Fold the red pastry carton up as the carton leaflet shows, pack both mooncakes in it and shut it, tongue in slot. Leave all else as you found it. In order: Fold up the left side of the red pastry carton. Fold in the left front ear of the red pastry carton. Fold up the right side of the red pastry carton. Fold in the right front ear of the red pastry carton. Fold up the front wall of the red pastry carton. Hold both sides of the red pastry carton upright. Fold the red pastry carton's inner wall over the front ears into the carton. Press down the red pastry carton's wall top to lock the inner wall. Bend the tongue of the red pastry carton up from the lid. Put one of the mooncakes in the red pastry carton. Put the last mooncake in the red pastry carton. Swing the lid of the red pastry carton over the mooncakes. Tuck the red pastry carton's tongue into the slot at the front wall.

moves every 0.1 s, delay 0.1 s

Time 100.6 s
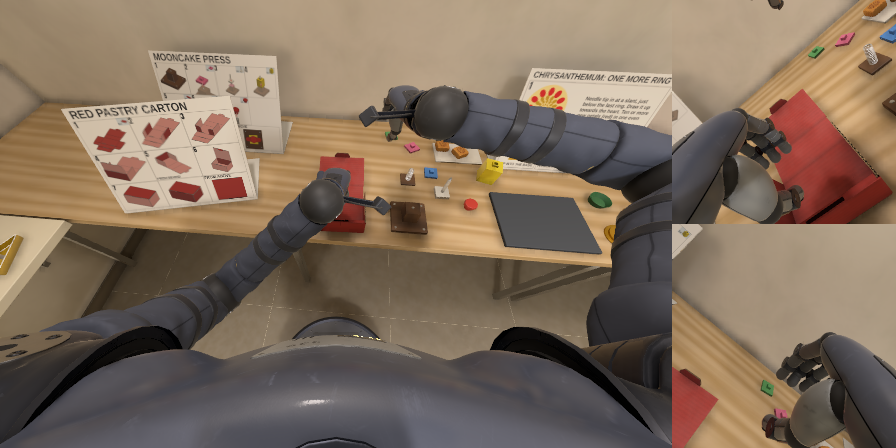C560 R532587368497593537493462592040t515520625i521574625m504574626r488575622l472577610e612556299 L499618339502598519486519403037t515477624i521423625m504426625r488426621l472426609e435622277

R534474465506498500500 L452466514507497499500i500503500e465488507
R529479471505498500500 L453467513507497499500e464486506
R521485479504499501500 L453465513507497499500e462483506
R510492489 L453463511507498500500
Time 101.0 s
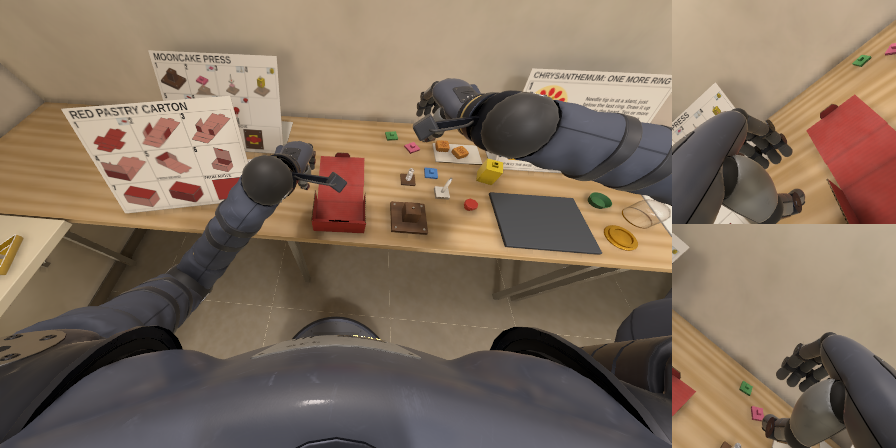C560 R546576354495589546490454588040t515520625i521574625m504574626r488575622l472577610e627552281 L479603345503595530490530405036t515479624i521428625m504427625r488427621l472425609e419616281

L455461510508499500500
L457459508508500499500
L460458505508501499500
R501500500 L468465502507501500500
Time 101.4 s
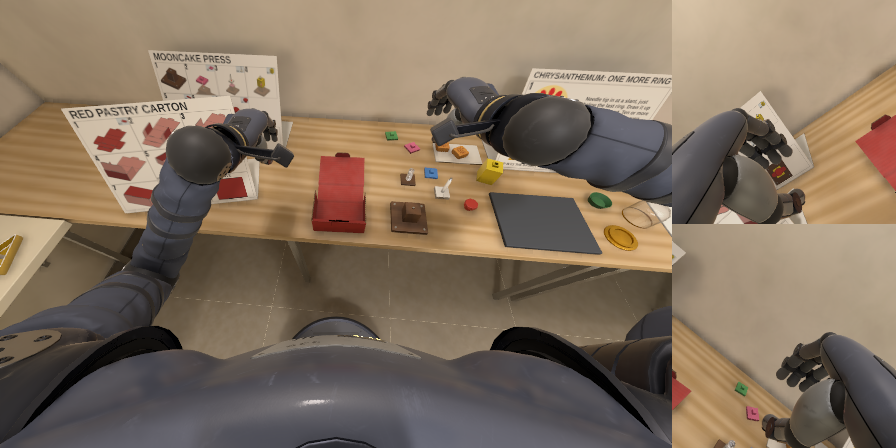C560 R549574351494588547490452587040t515520625i521574625m504574626r488575622l472577610e629551277 L457583350504591542492542410036t515479624i521428625m504427625r488427621l472425609e403607282

L478475501504500500500
L489487501502500500500
L497496501
hold
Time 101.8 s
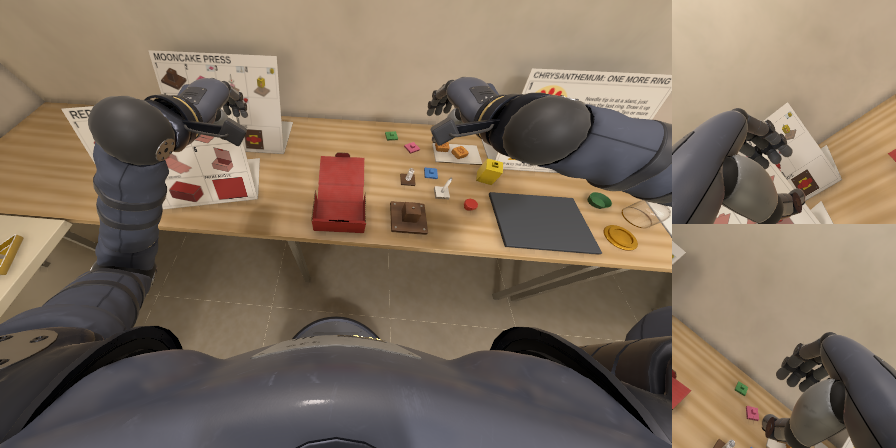C560 R549574351494588547490453587040t515520625i521574625m504574626r488575622l472577610e629551277 L449574351504588547491547412036t515479624i521428625m504427625r488427621l472425609e399604282

hold
L500500500 B500500499
B500500492
B500500479
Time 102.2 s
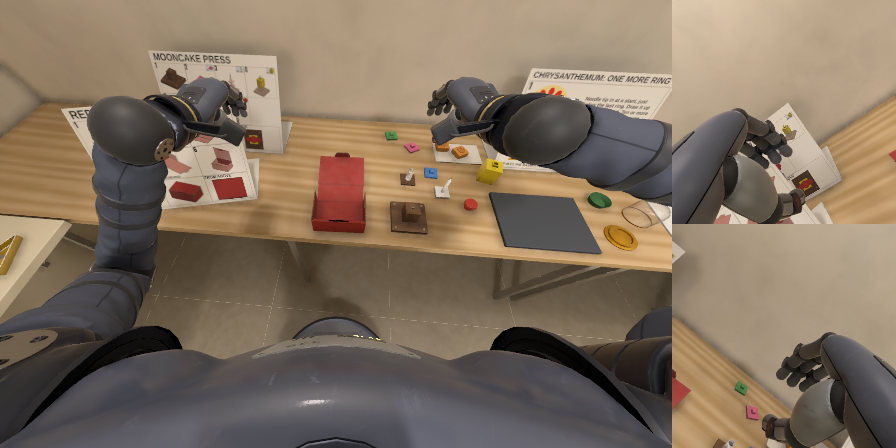C560 R549574351494588547490453588040t515520625i521574625m504574626r488575622l472577610e629551277 L449574351504588547491547412036t515479624i521428625m504427625r488427621l472425609e399604282

R501500499 B500500464
R503500499 L503500500 B500500450
B500500440
B500500432
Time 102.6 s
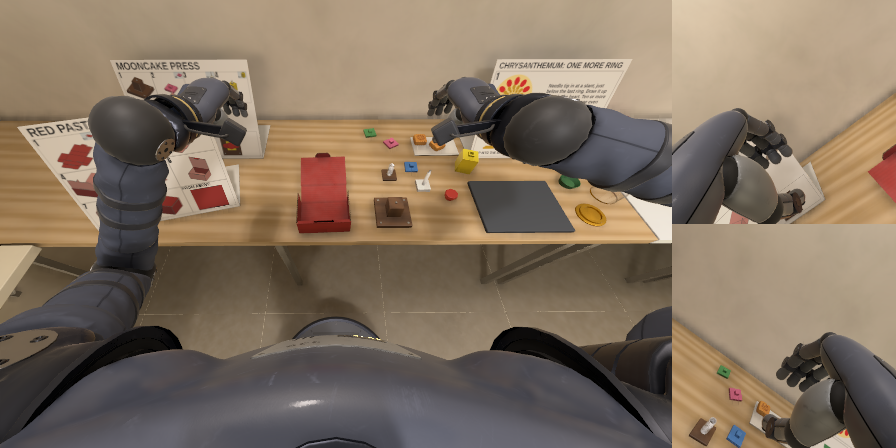C560 R549574351494588547490453588040t515520625i521574625m504574626r488575622l472577610e628551279 L449574351504588547491547412036t515479624i521428625m504427625r488427621l472425609e398604279

B500500428
R500500499 L500499500 B500500427
B500500430
B500500436
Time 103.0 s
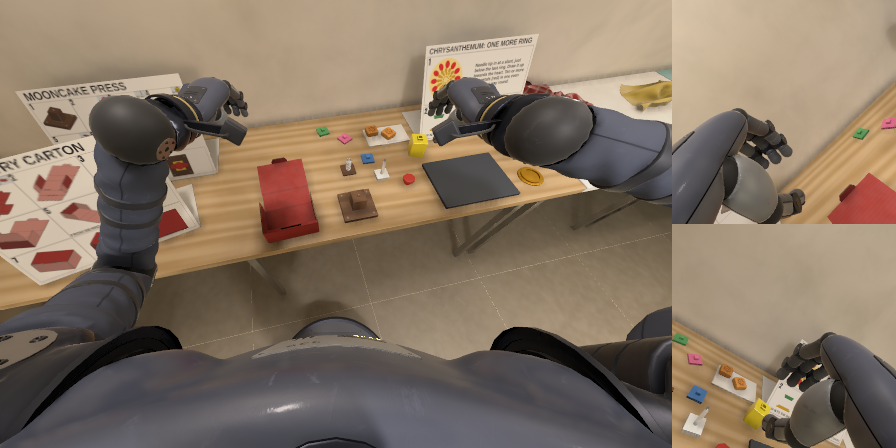C560 R549574351494588547490453588040t515520625i521574625m504574626r488575622l472577610e630551276 L449574351504588547491547412036t515479624i521428625m504427625r488427621l472425609e399604282

B500500445
B500500456
B500500469
R498500501 L498501499 B500500484
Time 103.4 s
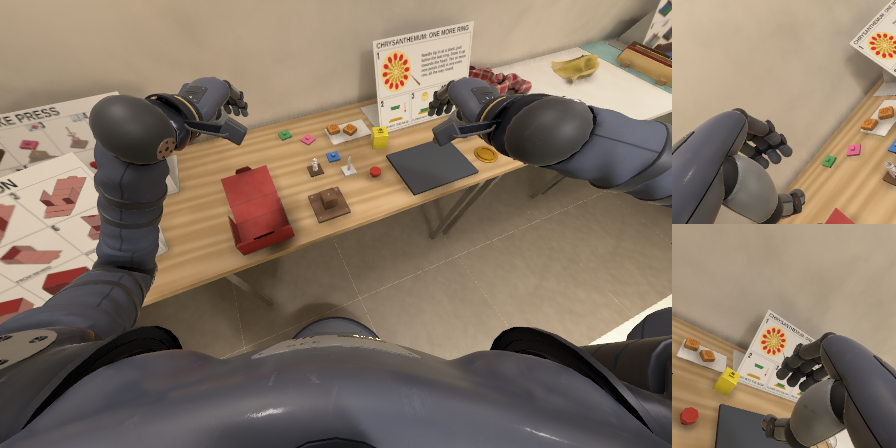C560 R549574351494588547490453587040t515520625i521574625m504574626r488575622l472577610e629551278 L449574351504588547491547412036t515479624i521428625m504427625r488427621l472425609e398604281

R497500501 L497501499 B505500496
B516500501
B530500501
B543500500
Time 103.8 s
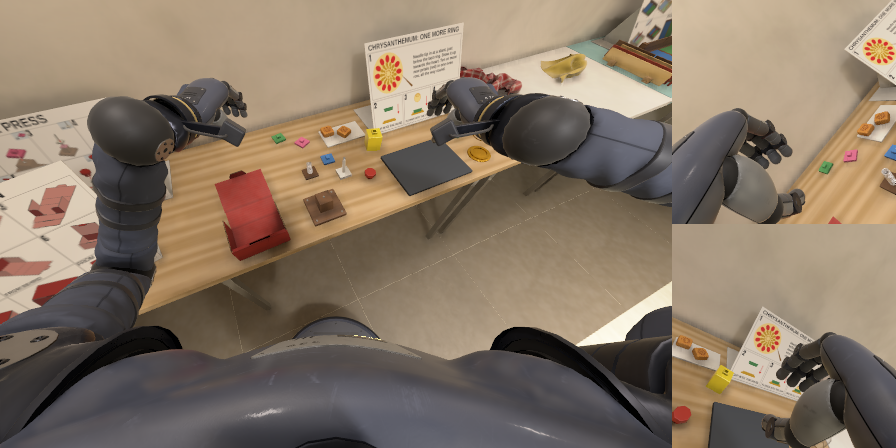C560 R549573352494588548490452587040t515520625i521574625m504574626r488575622l472577610e630551277 L449574351504588547491548413036t515479624i521428625m504427625r488427621l472425609e399605282

L501502506 B552500500
B557500500
B558500500
B554500500
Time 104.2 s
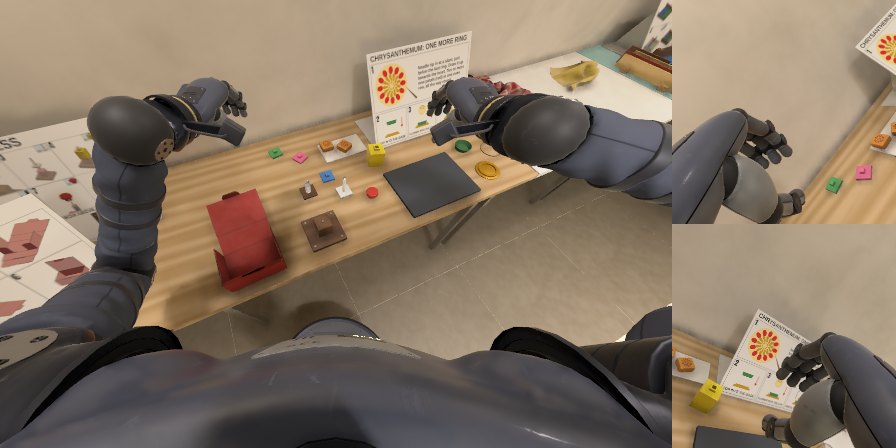C560 R549574351494588547490453588040t515520625i521574625m504574626r488575622l472577610e629551276 L449574351504588547491547412036t515479624i521428625m504427625r488427621l472425609e399604282

R500499499 B546500500
B534500500
B520500500
hold
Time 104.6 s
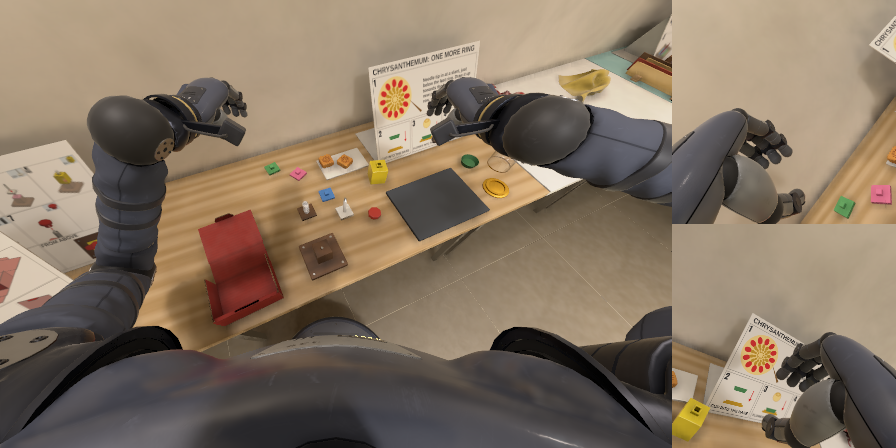C560 R549574351494588547490453588040t515520625i521574625m504574626r488575622l472577610e629551274 L449574350504588546491547412036t515479624i521428625m504427625r488427621l472425609e399604279

hold
hold
hold
hold
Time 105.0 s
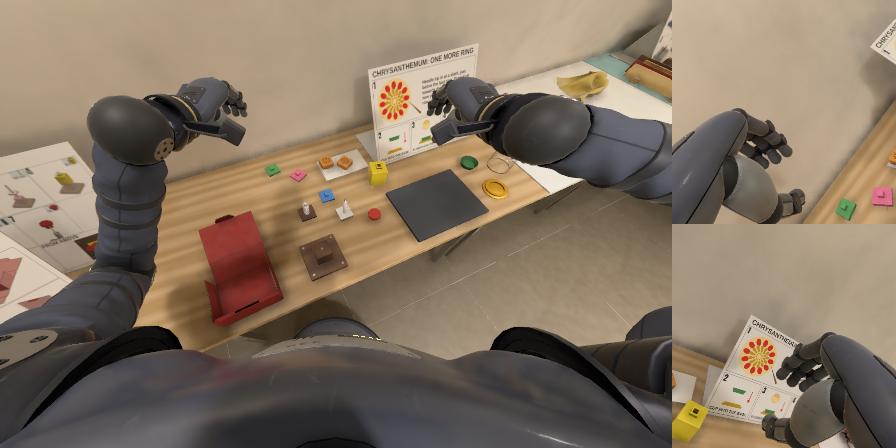C560 R549573352494588547490452587040t515520625i521574625m504574626r488575622l472577610e629551278 L449574351504588547491547412036t515479624i521428625m504427625r488427621l472425609e399604283

hold
hold
R500499498
hold
